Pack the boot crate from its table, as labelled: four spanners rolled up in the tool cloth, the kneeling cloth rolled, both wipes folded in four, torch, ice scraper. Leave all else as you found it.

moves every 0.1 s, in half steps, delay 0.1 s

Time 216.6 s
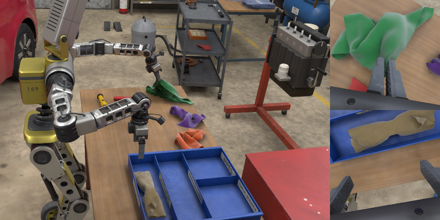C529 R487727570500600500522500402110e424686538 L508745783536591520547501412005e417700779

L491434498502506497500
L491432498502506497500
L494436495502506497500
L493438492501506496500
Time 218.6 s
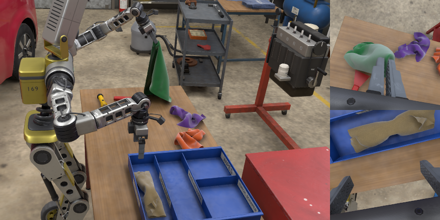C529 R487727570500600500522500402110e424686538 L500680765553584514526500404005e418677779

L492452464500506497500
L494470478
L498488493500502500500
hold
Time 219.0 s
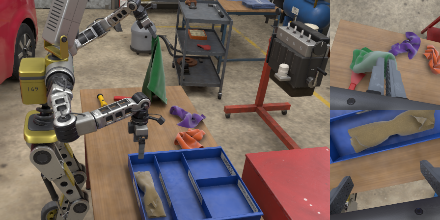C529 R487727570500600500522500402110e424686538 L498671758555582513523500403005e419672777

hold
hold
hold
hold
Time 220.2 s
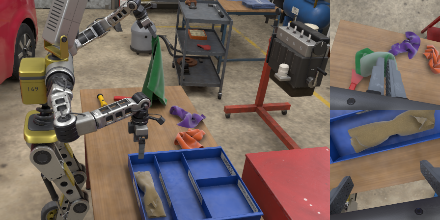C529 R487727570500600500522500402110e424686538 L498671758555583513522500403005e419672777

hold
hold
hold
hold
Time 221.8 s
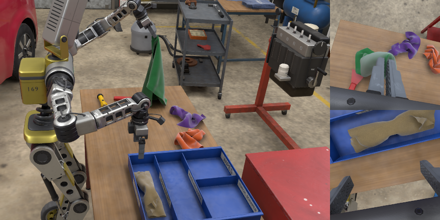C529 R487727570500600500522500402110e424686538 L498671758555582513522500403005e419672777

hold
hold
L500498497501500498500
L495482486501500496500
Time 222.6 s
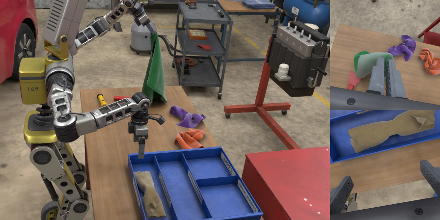C529 R487727570500600500522500402110e424686538 L496664753560579514522500403005e420670776

L483470465502502494500e490470497
L482480460501502496500e492474497
L483488453500504497500e496480495
L481494451501504498500e496480495
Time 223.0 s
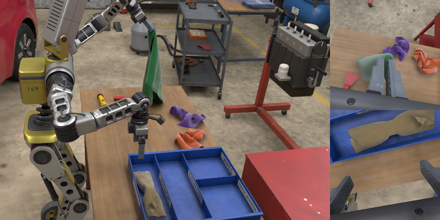C529 R487727570500600500522500402110e424686538 L493658745564576513521500402005e419664775

L479496450501504498500e496482495
L479496450500506497500e498480493
L481496449e496476492
L481494449500504500500e501478488
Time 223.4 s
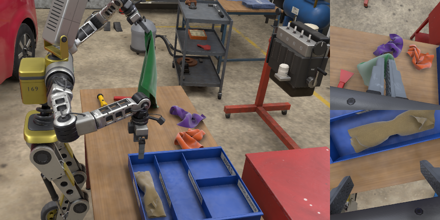C529 R487727570500600500522500402110e424686538 L488657734565575511517500402005e418660774

L481494449501506498500e505482486
L481494451e501480488
L483496455498504499500e495474489
L489496472498504499500
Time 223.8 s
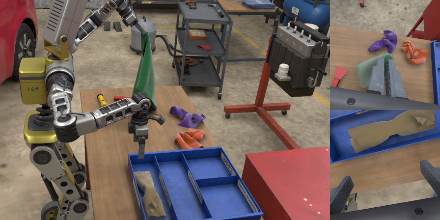C529 R487727570500600500522500402110e424686538 L484656724566574510515500401005e418656771

L495500489500502500500
hold
hold
hold
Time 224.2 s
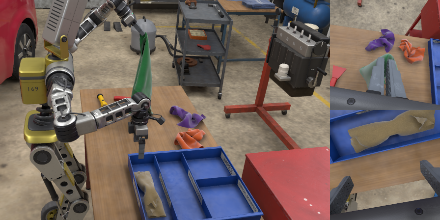C529 R487727570500600500522500402110e424686538 L483656721566574509514500401005e418653770

hold
hold
hold
hold
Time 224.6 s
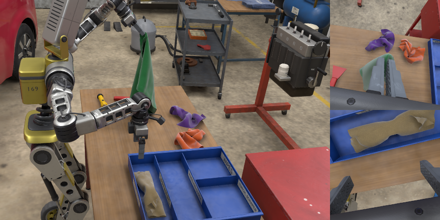C529 R487727570500600500522500402110e424686538 L483656721566574509513500401005e418653770

hold
hold
hold
hold
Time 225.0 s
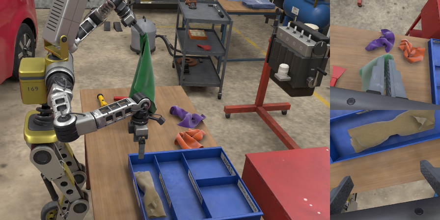C529 R487727570500600500522500402110e424686538 L483656721566574509513500401005e418653770

hold
hold
hold
hold
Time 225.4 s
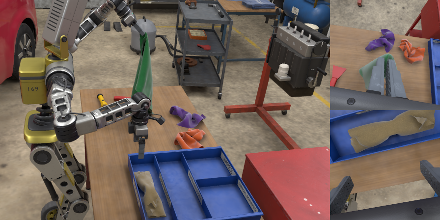C529 R487727570500600500522500402110e424686538 L483656721566574509514500401005e418653770

hold
hold
hold
hold
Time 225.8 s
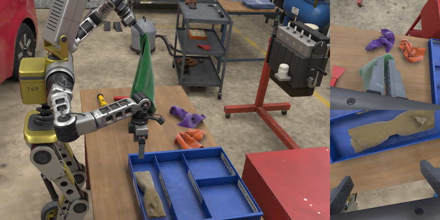C529 R487727570500600500522500402110e424686538 L483656721566574509514500401005e418653770

hold
hold
hold
hold
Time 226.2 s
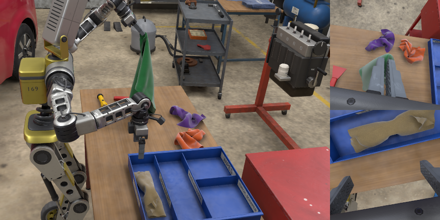C529 R487727570500600500522500402110e424686538 L483656721566574509514500401005e418653770

hold
hold
hold
hold
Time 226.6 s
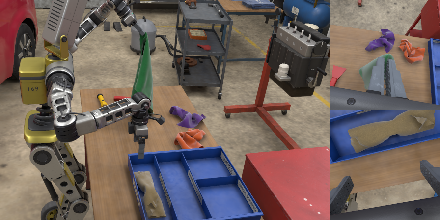C529 R487727570500600500522500402110e424686538 L483656721566574509513500401005e418653770

hold
hold
hold
hold
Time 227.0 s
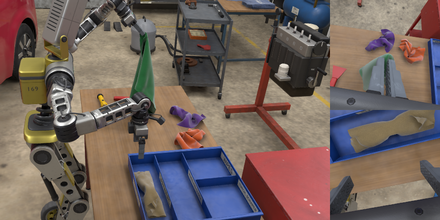C529 R487727570500600500522500402110e424686538 L483656721566574509513500401005e418653770

hold
hold
hold
hold
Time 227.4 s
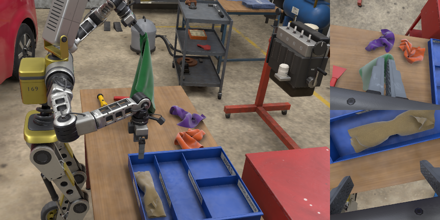C529 R487727570500600500522500402110e424686538 L483656721566574509513500401005e418653770

L502500501 B499500500
L504500501 B498500500
L509498502 B496500500
L513498502 B494500500
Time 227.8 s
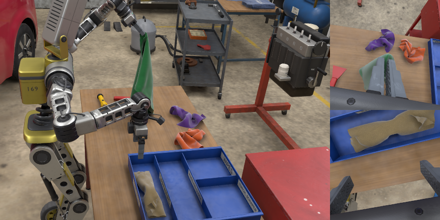C529 R486727570500600500522500402110e424686538 L483656721566574509514500401005e418653770

L515500503 B492500500
L516500505 B490500500
L521500505 B489500500
L524500505 B488500500
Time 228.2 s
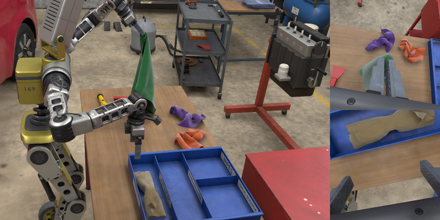C529 R483727569500600500522500402110e421686537 L483656721566574509513500401005e416654769

L525500506 B487500500
L527500507 B485500500
L530498507 B485500500
L530498507 B484500499
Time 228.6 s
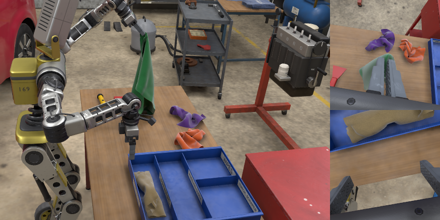C529 R477727568500600500522500402110e415686536 L483656721566575509513500401005e412654766

L531500508 B484500499
L531500508 B483500500
L531498508 B483500500
L533500509 B484500500
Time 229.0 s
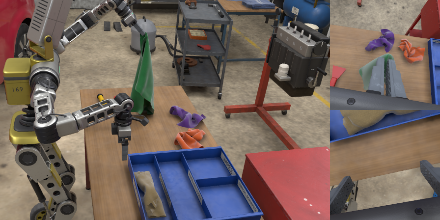C529 R470727566500600500522500402110e408686534 L483656721566574509513500401005e408655762

L532500506 B484500500
L532500506 B484500500
L527498507e507494490 B485500500
L525498506e504494491 B486500500
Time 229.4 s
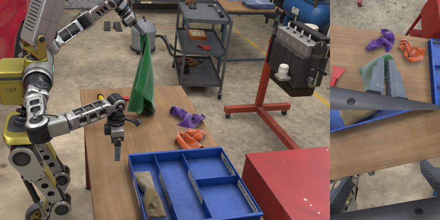C529 R463727565500600500522500402110e401686533 L484656721566575509513500401005e404655758

L525498506 B487500500
L522502507 B488500500
L519500504 B490500500
L516500505 B492500500
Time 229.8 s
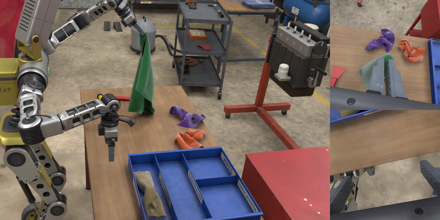C529 R458727563500600500522500402110e396686531 L483656721566574509513500401005e400654755

L515500503 B493500500
L510500503 B494500500
L506498502
L503498500 B498500499
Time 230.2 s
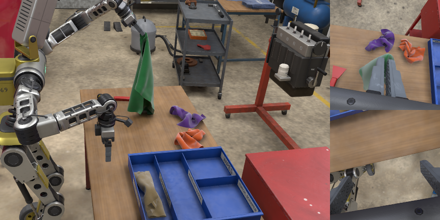C529 R455727563500600500522500402110e393686531 L483656721566574509513500401005e398654752

L503500500
hold
hold
hold
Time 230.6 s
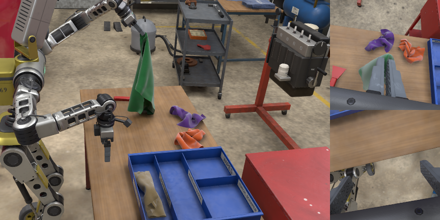C529 R455727563500600500522500402110e392686531 L483656721566574509513500401005e398654752

R500492537504494491500
R500484572510488480497
R499478589512484474507
R502478588512484474500
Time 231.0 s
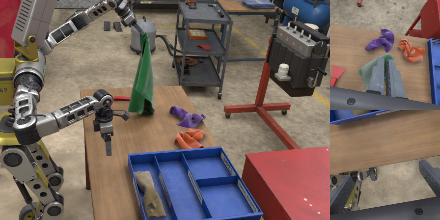C529 R455725572509600504527501404107e392686530 L483656721566574509513500401005e398654752

R507480589512484474500
R507480589513484475497
R504478590513484475507
R501478590511486475500
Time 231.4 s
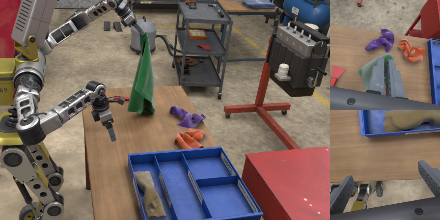C529 R457721591527595514539503408104e395686531 L483656721566574509513500401005e398654752

R500476592511486475500
R500474592512484474496
R502474588512484474500
R502476588513484475500
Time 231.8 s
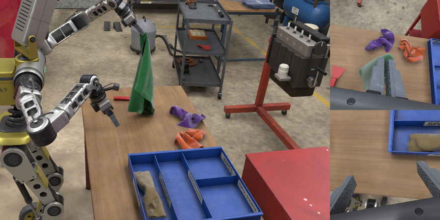C529 R457716611542587525549501413100e402689535 L483656721566574509513500401005e398654752

R501482590514484478500e546512529
R500490592515486479500e546516532
R499494593517486480500e545518533
R495496591519486481500e543526539
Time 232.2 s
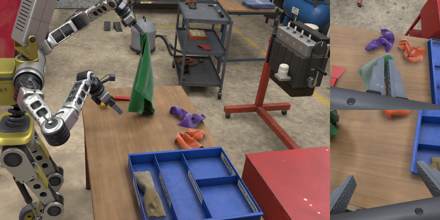C529 R458712630553576538558500419100e413692541 L483656721566574509513500401005e398654752

R495496588519486481500e541528542
R495496588517486480500
R495496591517484480500
R497494592517484480500
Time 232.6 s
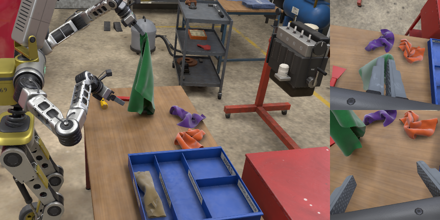C529 R457711649558563552567501425100e423698550 L483656721566574509513500401005e398654752

R497496592517486480500
R494496585519488481500
R495498554511492488500
hold
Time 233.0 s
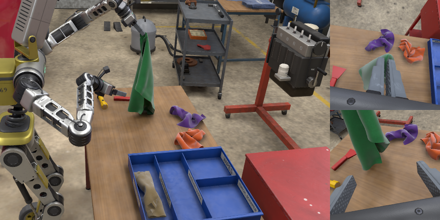C529 R456711668559547565574500433100e430707563 L483656721566574509513500401005e398654752

hold
hold
hold
hold
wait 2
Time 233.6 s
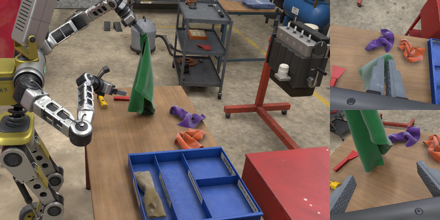C529 R456710668559547565574500433100e431708564 L483656721566574509513500401005e398654752

hold
hold
R502510491499498502496 L494516495500498503500
R503520482499496502493 L489532492499496504500
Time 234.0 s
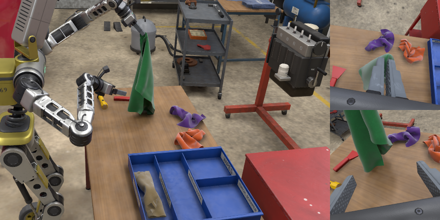C529 R456711668559547565574500433099e431708564 L483656721566574509513500401005e398654752

R504524478499496502500 L485540489498496506500
R503524480498496503496 L484540488498496506500
R501524481496494502500 L485538489499494504500
R501524478496494502496 L487538491501494506500
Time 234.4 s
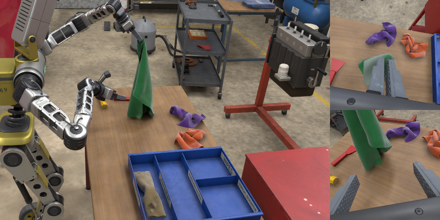C529 R457716664556549567576500435089e427708558 L480664718563577510517500401005e398657754

R502526477 L487538491500496507500
R503526475498496503497 L485538489498496506500
R502526477498496503500 L486538492498494506500
R502526477498496503496 L484538491498494506500
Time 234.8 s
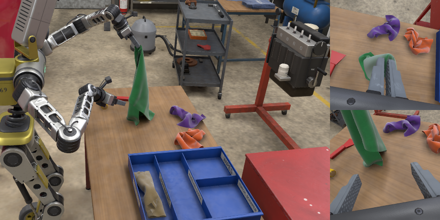C529 R457721659553551567578500438082e422707552 L477673716559580512520500402005e399660755

R501528481496496502500e481488479 L481532486498494506500e499502502
R500530483496496502497 L477526481497492508500
R498530486 L474522478497490508500
R497532488498498503497 L472524474497490508500
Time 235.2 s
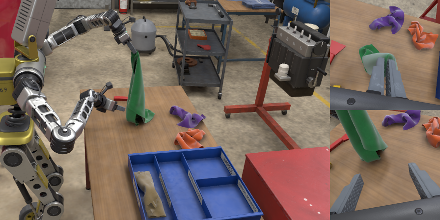C529 R457727655550554568580500440075e417705548 L473679713554583514526499403005e399661756

R498530489496498502500 L472524474498490509500
R498532489496500502497 L475524474497490508500
R498532489496500502500 L476524475498490506500
R498532489495498504497 L478524476498490506500
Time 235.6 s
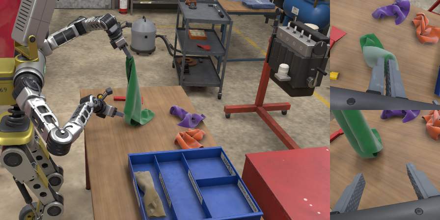C529 R457734653549556567581500441069e415706546 L467684708549586516533499406005e400662754

R497532488 L477524478497490508500
R495532489498498503497 L476524475497490508500
R495532489496498502500 L476522475497490508500e504490488
R497532488496498502497 L476522475497490508500e499480487
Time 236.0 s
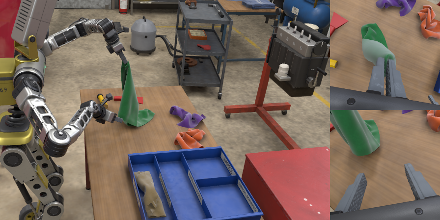C529 R456741650547559566581500442063e412707544 L462690703543588519540500408005e403663752

R498532486496500502500 L476522475498490506500e501484488
R497528488496500502500 L475524477498490506500
R498518493 L483516485
hold
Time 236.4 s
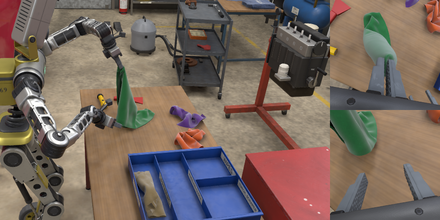C529 R456747648546561565582500442060e411708543 L457694698538590520547500411005e403660749

hold
hold
hold
hold
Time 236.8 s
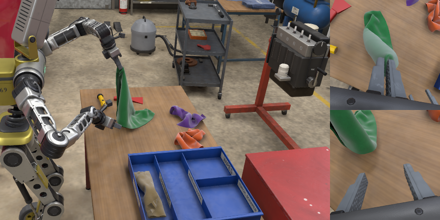C529 R456747647546561565582500442060e410708543 L456695698537591520547500412005e403661749

hold
hold
hold
hold
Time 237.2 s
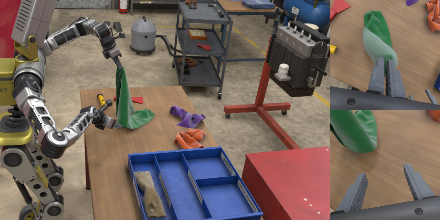C529 R456747648545561565582500442060e411708543 L456695698537591520547500411005e403661749

hold
hold
hold
hold
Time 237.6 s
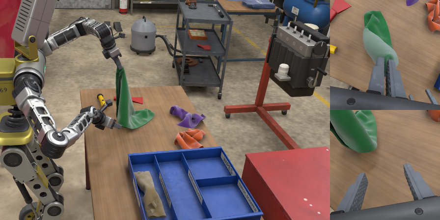C529 R456747648545561565582500442060e411708543 L456695698537591520547500411005e403661749

hold
hold
hold
hold
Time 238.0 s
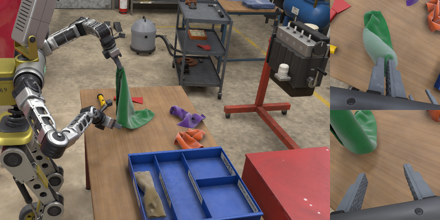C529 R456747648545561565582500442060e411708543 L456695698537591520547500411005e403661749

hold
hold
hold
hold
hold
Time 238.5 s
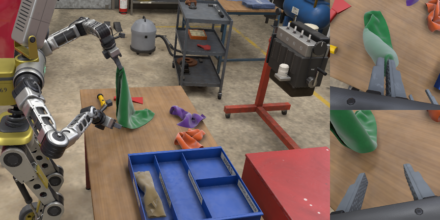C529 R456747648545561565582500442060e411708543 L456695698537591520547500411005e403661749

hold
hold
hold
hold
R495500494500496500500 L493500490500496500500e498484493
